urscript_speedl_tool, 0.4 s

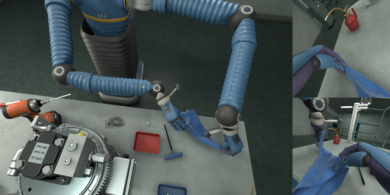R 207 788 264, 65 71 -27, -1 -35 -94, 15, tips 15 28 145, 22 59 141, 6 58 142, -11 55 137. L 380 794 138, 0 100 0, -61 0 80, 0, tips 6 -38 142, 18 -45 143, 7 -50 147, -10 -42 138. Camera 837, 1 88 47, 100 -1 0

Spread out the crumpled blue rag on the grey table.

speedl(in_tool([0.049, -0.015, -0.084, -0.06, -0.08, -0.19]), a=5) # right
rq_move(221) # right
set_thumb([0.000, 0.000, 0.000]) # right
set_index([0.002, 0.000, 0.000]) # right
set_middle([0.000, 0.000, 0.000]) # right
set_ring([0.000, -0.003, 0.000]) # right
speedl(in_tool([0.000, 0.000, 0.000, 0.00, 0.00, 0.00]), a=5) # left
rq_move(255) # left
set_thumb([0.000, 0.000, 0.000]) # left
set_index([0.000, 0.000, 0.000]) # left
set_middle([0.000, 0.000, 0.000]) # left
set_ring([0.000, 0.000, 0.000]) # left
